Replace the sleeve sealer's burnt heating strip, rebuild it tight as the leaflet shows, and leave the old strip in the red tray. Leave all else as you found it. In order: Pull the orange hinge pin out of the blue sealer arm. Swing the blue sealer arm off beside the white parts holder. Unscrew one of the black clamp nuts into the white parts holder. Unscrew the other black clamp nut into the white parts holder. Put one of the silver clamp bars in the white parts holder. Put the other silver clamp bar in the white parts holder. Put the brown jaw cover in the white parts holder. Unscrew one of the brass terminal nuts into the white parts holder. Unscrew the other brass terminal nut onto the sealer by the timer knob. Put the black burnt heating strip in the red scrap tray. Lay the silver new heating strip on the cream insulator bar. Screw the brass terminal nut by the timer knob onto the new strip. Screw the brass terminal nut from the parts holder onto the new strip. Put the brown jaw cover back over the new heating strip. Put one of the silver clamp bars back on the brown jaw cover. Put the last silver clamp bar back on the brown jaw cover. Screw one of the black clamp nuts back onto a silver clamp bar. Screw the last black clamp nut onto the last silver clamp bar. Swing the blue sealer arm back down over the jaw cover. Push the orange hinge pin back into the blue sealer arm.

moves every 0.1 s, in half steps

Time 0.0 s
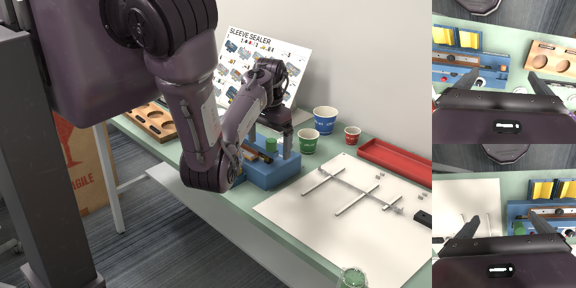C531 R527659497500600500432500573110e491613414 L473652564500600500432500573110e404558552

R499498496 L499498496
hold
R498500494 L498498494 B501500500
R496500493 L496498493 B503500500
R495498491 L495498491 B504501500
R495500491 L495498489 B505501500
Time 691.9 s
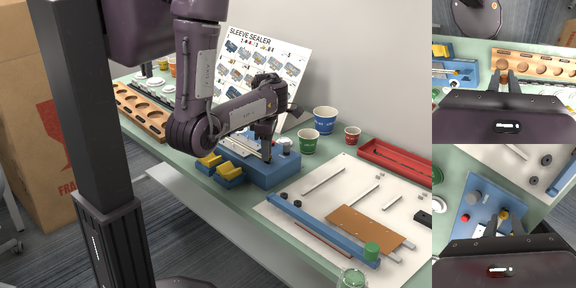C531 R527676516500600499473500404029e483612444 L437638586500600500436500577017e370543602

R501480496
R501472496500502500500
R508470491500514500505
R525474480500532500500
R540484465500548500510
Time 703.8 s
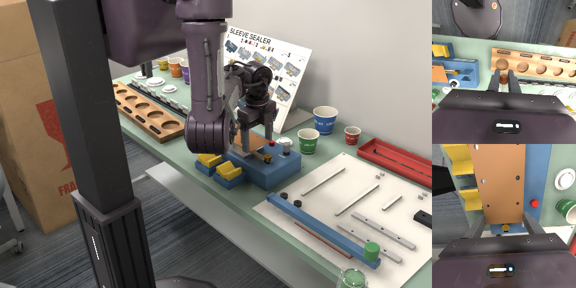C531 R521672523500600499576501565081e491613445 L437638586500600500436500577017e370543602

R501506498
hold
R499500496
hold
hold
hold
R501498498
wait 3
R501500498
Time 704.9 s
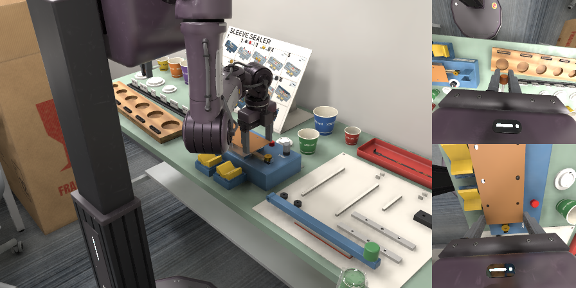C531 R522672523500600499576501565081e490613445 L437638586500600500436500577017e370543602

R501504498
R501508498
R499508498
R499504498
hold
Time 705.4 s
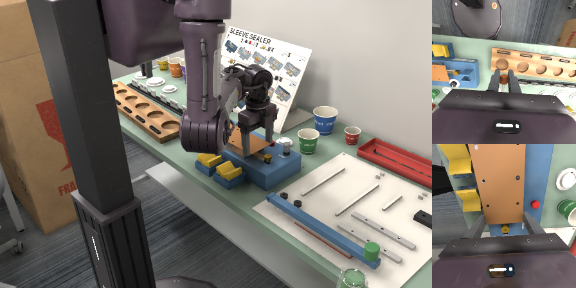C531 R522674523500600499576501565081e489613446 L437638586500600500436500577017e370543602

R499500498
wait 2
R501500498
R500502500
R500506500
R499506498
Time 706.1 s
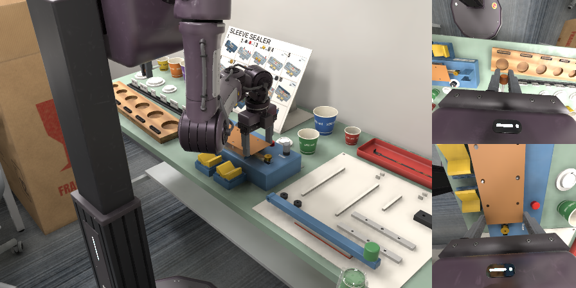C531 R522675524500600499576501565081e488613447 L437638586500600500436500577017e370543602

R499506496
R499506496
R501506496
R501506498
R501506498
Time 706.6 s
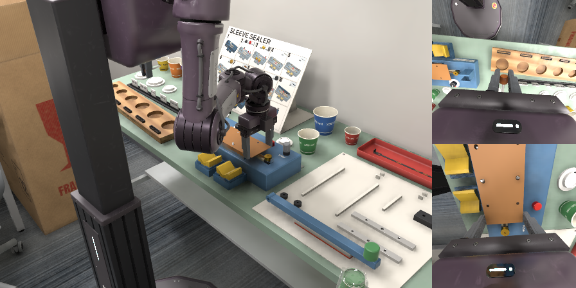C531 R522677523500600499576501565081e486613447 L437638586500600500436500577017e370543602

R499506498
R499506498
R499506496
R501506496
R501504498
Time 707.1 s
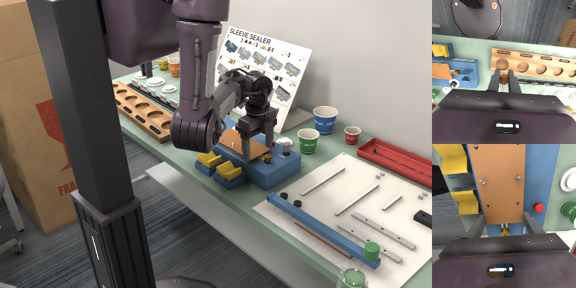C531 R522679523500600499576501565081e484613448 L437638586500600500436500577017e370543602

R499504498
R499506498
R499506498
R499498498
R499496498
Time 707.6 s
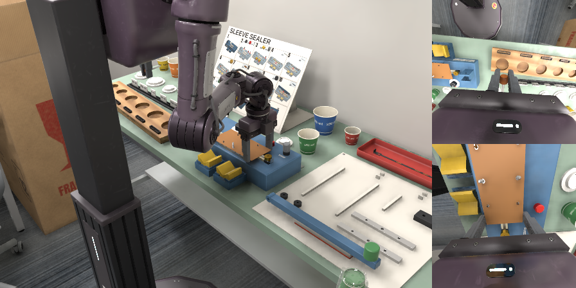C531 R522679523500600499576501565081e483613449 L437638586500600500436500577017e370543602

hold
hold
hold
hold
R501498496500500500514
R501498498500500500513
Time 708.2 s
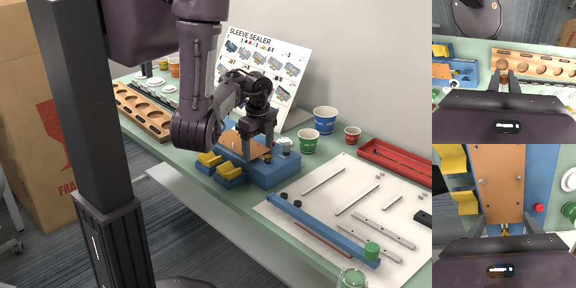C531 R522679523500600499576501565081e484613448 L437638586500600500436500577017e370543602

R499498498
R499498498
hold
hold
hold
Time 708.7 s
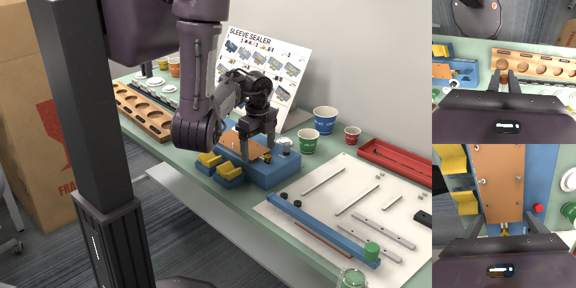C531 R522679524500600499576501565094e484613448 L437638586500600500436500577017e370543602

hold
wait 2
R499492498
R499482498
R501472496
R504466493500500500496
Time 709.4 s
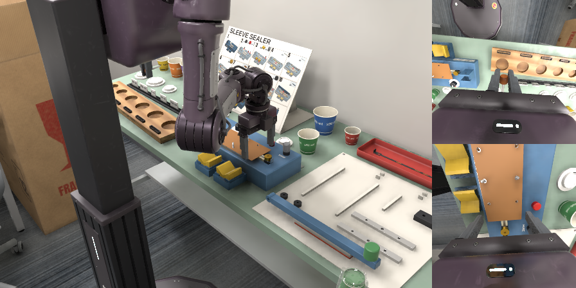C531 R522675523500600499576501565094e488613447 L437638586500600500436500577017e370543602

R514464483
R522468470500500500490
R532480455
R539494442500500500484
R540500440
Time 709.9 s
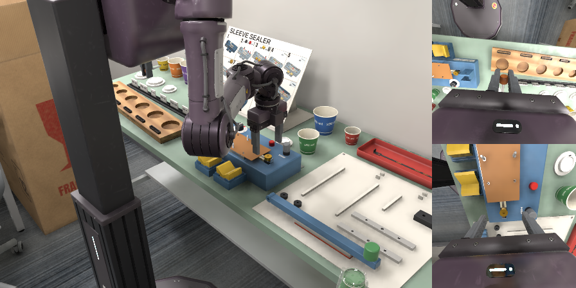C531 R528669516500600499576500565079e489612440 L437638586500600500436500577017e370543602

R541502442500500500493
R545500440
R546500438500500500494
R546500438
R544500439500500500494
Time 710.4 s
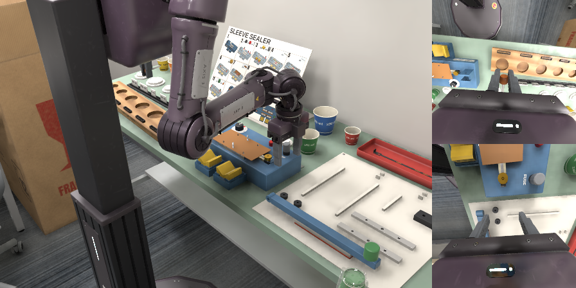C531 R541669498500600500576501565065e479610440 L437638586500600500436500577017e370543602

R544502439
R545504440499500498494
R547506440
R547508440500502500495
R545510440
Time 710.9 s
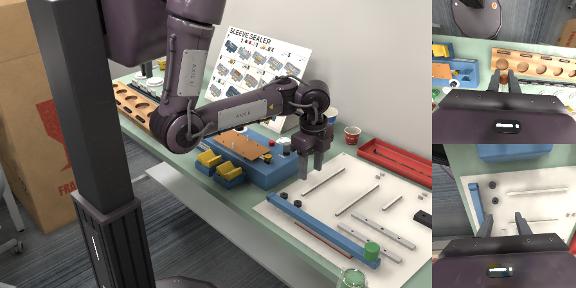C531 R554670482500600500577500564048e474611449 L437638586500600500436500577017e370543602

R545510440498500501494
R544510439
R543512437499500498495
R542510437
R542508439499500498494
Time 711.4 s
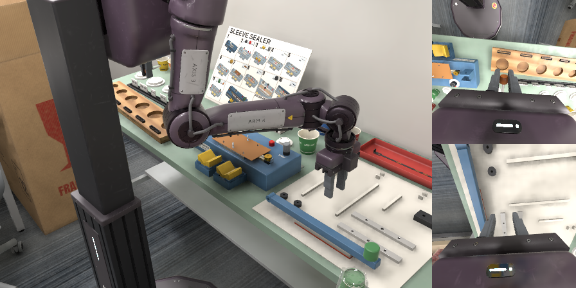C531 R565673467500600499577501564037e479613457 L437638586500600500436500577017e370543602

R544506439
R543508437500500500497
R543514437
R543520443
R537526455
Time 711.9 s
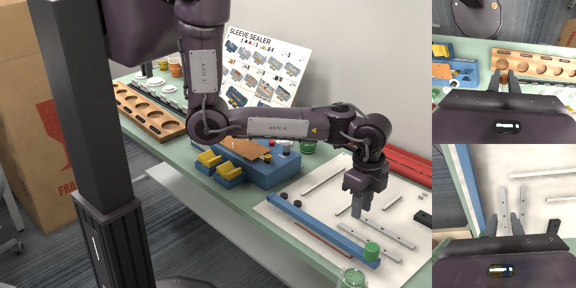C531 R578677450499600500576501565028e491614461 L437638586500600500436500577017e370543602

R526528467
R513530481
R506528492
R501522496
R499512498
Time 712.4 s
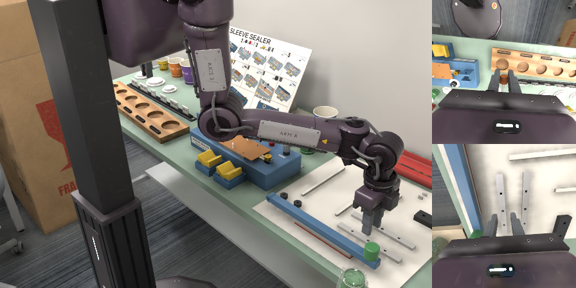C531 R582684445500600499576501565028e497614464 L437638586500600500436500577017e370543602

R499506498
hold
hold
hold
R498500499
R498504499
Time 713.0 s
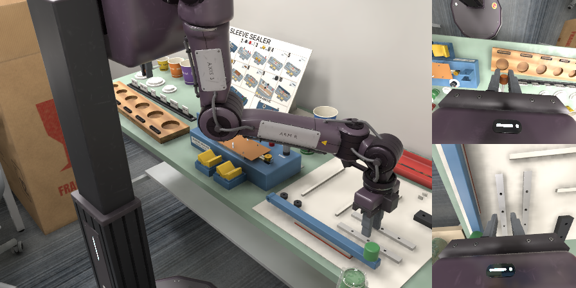C531 R582686445500600499576501564028e497614464 L437638586500600500436500577017e370543602

R497506497
R497508497
R495512497500502500500
R496512499
R498510499
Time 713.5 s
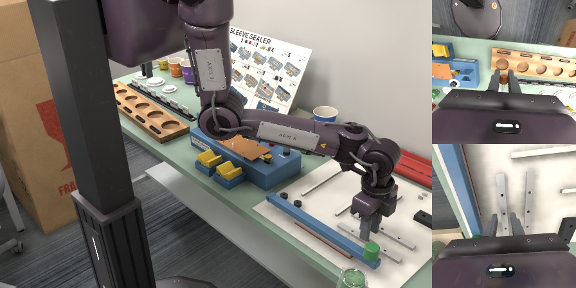C531 R581689445500600499577501564028e497614465 L437638586500600500436500577017e370543602

R498510499
R498510499
R498510499
R498510499
R499510498
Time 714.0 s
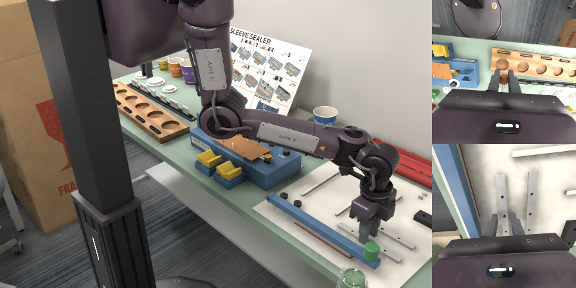C531 R581692445500600499577501564028e498614466 L437638586500600500436500577017e370543602

R499510498
R499510498
R499506498
R499502498
R499500498
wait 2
R499500498500500500472
hold
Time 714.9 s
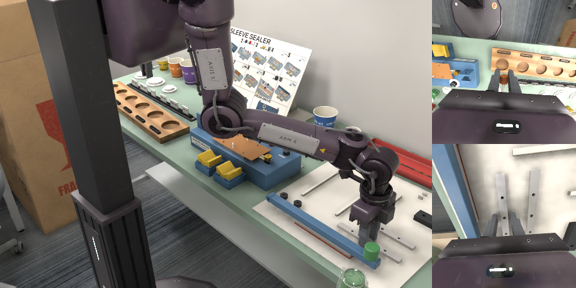C531 R581694445500600499577501564028e499614466 L437638586500600500436500577017e370543602

hold
hold
hold
hold
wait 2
R499490498
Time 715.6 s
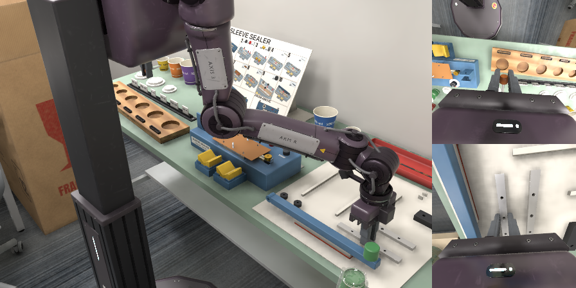C531 R581694445500600499577501564016e499614466 L437638586500600500436500577017e370543602

R499482498
R498472499
R496464499
R496454501
R494450506
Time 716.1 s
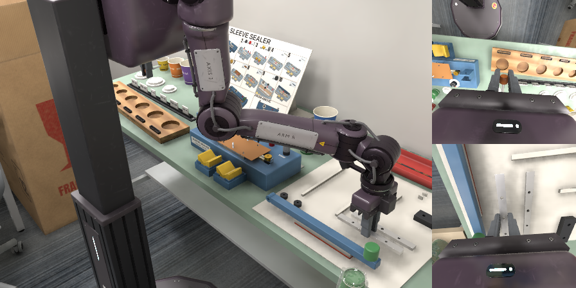C531 R581685445500600499577501564016e496614464 L437638586500600500436500577017e370543602

R483448520
R475450535
R467454543
R463460549
R460470554
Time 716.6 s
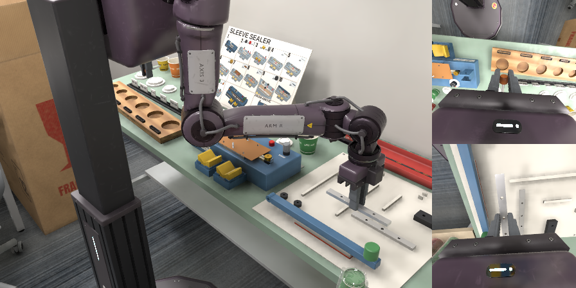C531 R575673453500600499577501564016e486614458 L437638586500600500436500577017e370543602

R458480555
R455488551
R452496550
R451500552
R451500552
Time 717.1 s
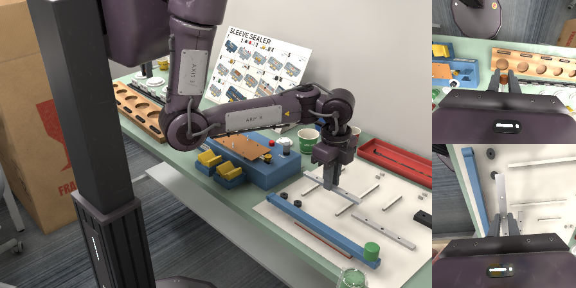C531 R563669468500600499577501564016e476612452 L437638586500600500436500577017e370543602

R453500552
R453500552
R451500551
R451500551
R453498552
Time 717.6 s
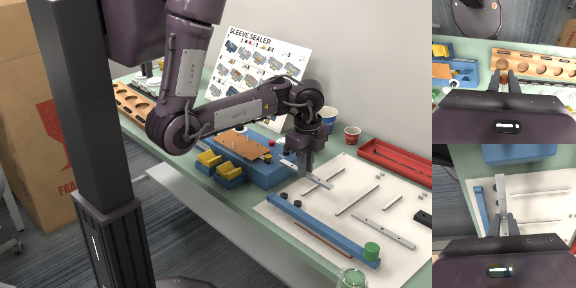C531 R548670485500600499577501564016e473610444 L437638586500600500436500577017e370543602

R455494551
R455496551
R454498554
R452498554
R452498554
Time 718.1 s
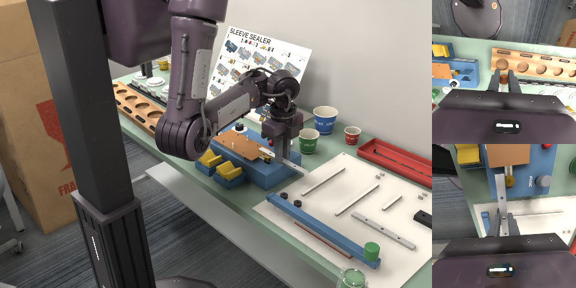C531 R535669500500600499577501564016e480609436 L437638586500600500436500577017e370543602

R451498552
R451498551
R449496551
R451496551
R452498550
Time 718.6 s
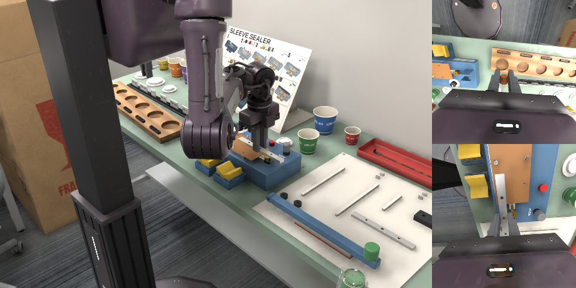C531 R521668515500600499577501564016e491611437 L437638586500600500436500577017e370543602

R453498552
R451498552
R451500551
R455500545
R462500534
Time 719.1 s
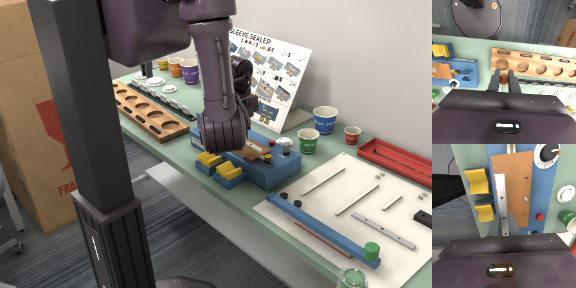C531 R508669530500600499577501564016e499613447 L437638586500600500436500577017e370543602

R473506523
R485512513
R491514505
R497512497
R499506496
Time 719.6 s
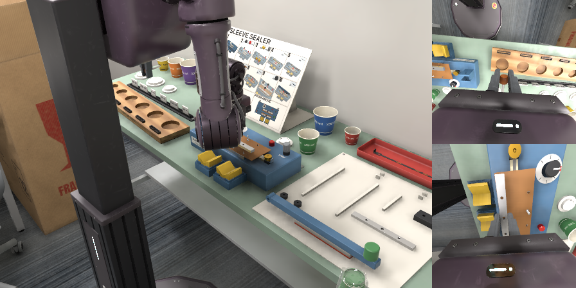C531 R504672533500600499577501564016e496614450 L437638586500600500436500577017e370543602

hold
hold
hold
R501502498
R499504498
R499504496
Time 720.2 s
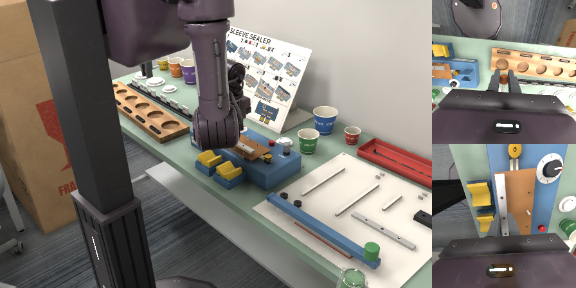C531 R504673534500600499577501564016e495614450 L437638586500600500436500577017e370543602

R501506496
R501506496
R499506498
R499504498
R499504498
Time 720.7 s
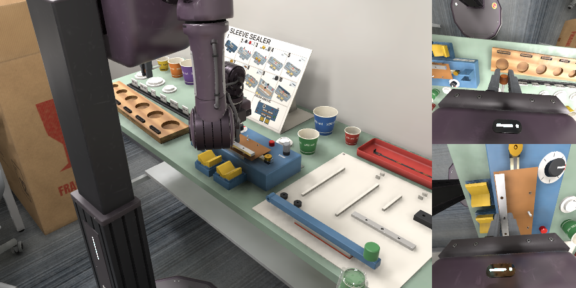C531 R504675533500600499577501564016e493614450 L437638586500600500436500577017e370543602

R499506498
R499506498
R499504498
R499504498
R499506498
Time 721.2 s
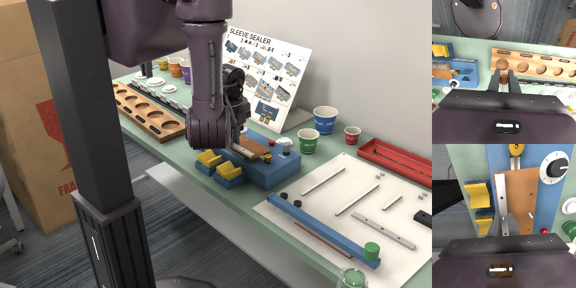C531 R504676534500600499577501564016e491614451 L437638586500600500436500577017e370543602

R499506498
R499504498
R501506498
R499498498
R501496498
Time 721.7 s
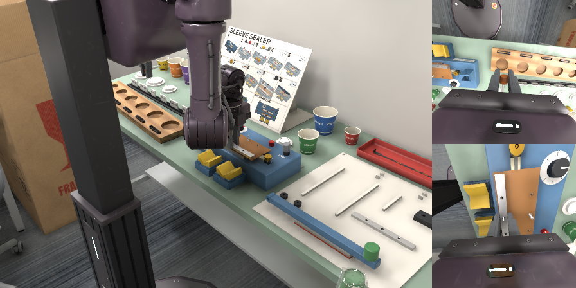C531 R504677534500600499577501564016e490614451 L437638586500600500436500577017e370543602

hold
hold
hold
hold
R499498498502500499515
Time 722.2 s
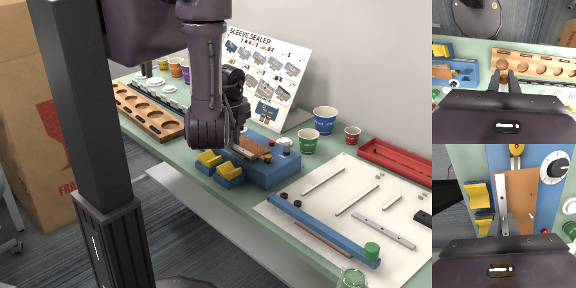C531 R504677534500600499577501564016e490614451 L437638586500600500436500577017e370543602

R499496498500500500511
R501496498500500500500
hold
hold
hold
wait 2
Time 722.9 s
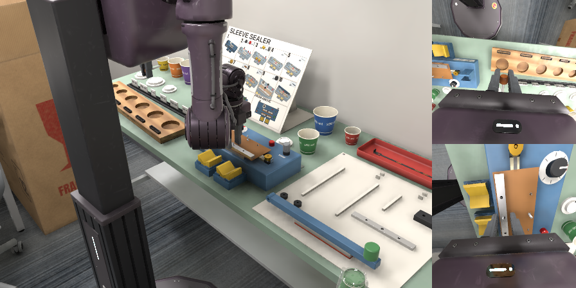C531 R504676534500600499577501564027e491614451 L437638586500600500436500577017e370543602

R499492496
R499484496
R503474495
R507466489
R519472480
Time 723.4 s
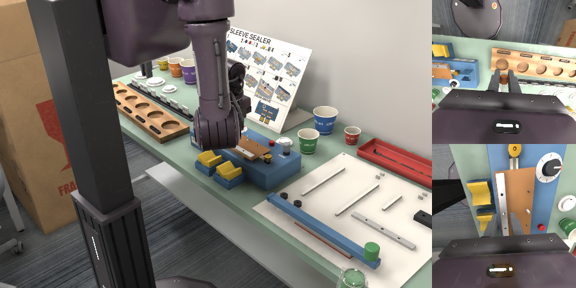C531 R504672533500600499577500564027e496613449 L437638586500600500436500577017e370543602

R532484469
R544492458
R551498449
R557500445
R557500445
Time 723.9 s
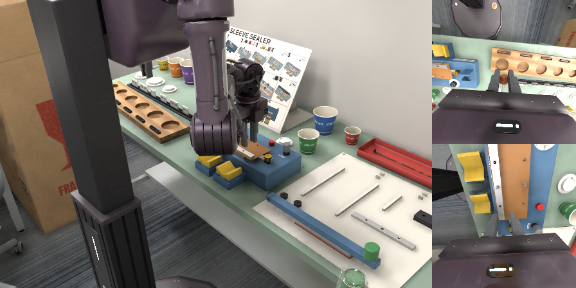C531 R517669522500600499577501564027e493612441 L437638586500600500436500577017e370543602

R557500445
R558502445
R557500445
R555500448
R553500448
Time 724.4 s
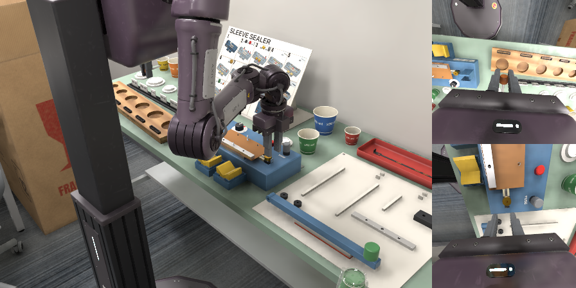C531 R533669507500600499577501564027e483611438 L437638586500600500436500577017e370543602

R554498450
R556500450
R557506447
R555508448
R556506450
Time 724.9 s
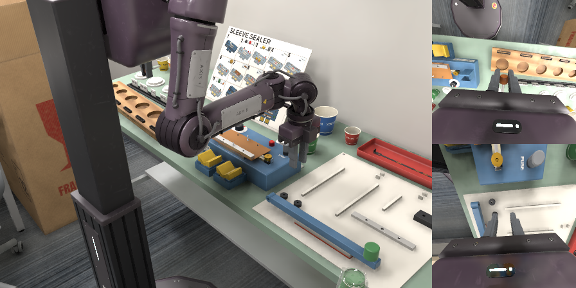C531 R546670495499600499577501564027e478611445 L437638586500600500436500577017e370543602

R558504449
R557506447
R557506445
R557506447
R555508448
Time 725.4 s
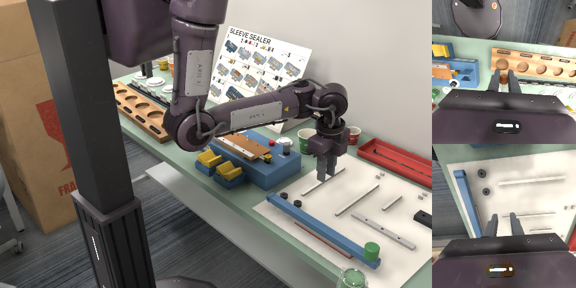C531 R564672480499600499577501564027e481613454 L437638586500600500436500577017e370543602

R555510448
R555510446
R557508445
R558506445
R557508447
